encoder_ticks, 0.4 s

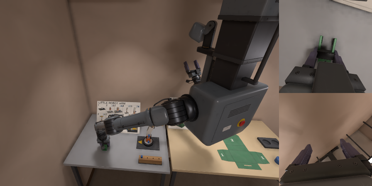R joints 0 -5 3 132 -6 5 -1, 502 -248 661, 68 0 73, 0 100 0, 94. L joints 51 50 -90 45 -37 9 65, 516 520 21, 24 -10 -96, -40 -92 0, 51. Torso joints 546. Base. Camera -361 591 1017, 79 -35 -50, -40 -92 1
2051,1989,2087,3551,1981,2102,2032,94,2630,2612,1019,2563,1628,2156,2786,51,546,0,0,2048

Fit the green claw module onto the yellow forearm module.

2051,1989,2088,3551,1981,2102,2032,94,2641,2687,1056,2688,1604,2110,2825,41,546,0,0,2048
